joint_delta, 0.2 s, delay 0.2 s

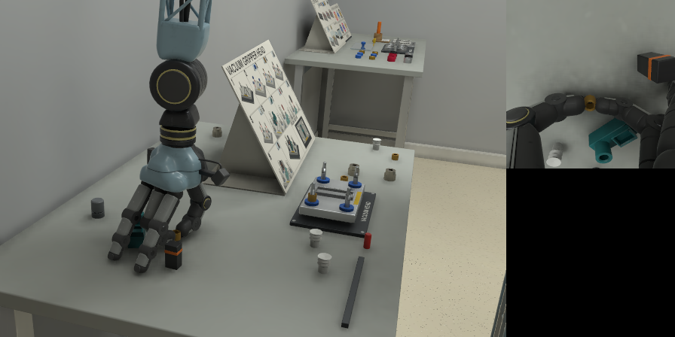R joints -37 84 1 91 18 4 -60, 527 363 7, 0 4 -100, 19 98 4, 11, tips 0 -19 156, 30 111 168, 0 15 158, -30 111 168. Torso joints 910. Base. Camera 49 1141 488, 37 -86 -35, -91 -41 5

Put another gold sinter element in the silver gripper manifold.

R496446497556497495507489t500513494i500488506m500481490r500487508 B500500500
